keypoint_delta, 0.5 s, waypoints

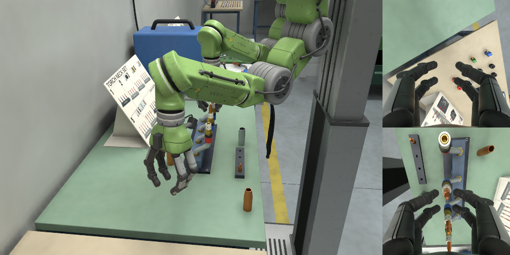R 61 467 1086, 0 100 0, -99 0 15, 27, tips 18 -21 146, 18 22 146, -18 20 146, -18 -21 146. L -59 452 617, -5 100 -6, 79 0 -61, 34, tips 18 25 147, 18 -25 146, -18 -25 146, -18 25 146. Base. Camera 652, -1 45 89, 100 3 0

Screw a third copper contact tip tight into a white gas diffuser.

R491500501492500523508500473t500500500i500500500m500500500r500500500 L500500500t500500500i500500500m500501500r500499500 B500500500
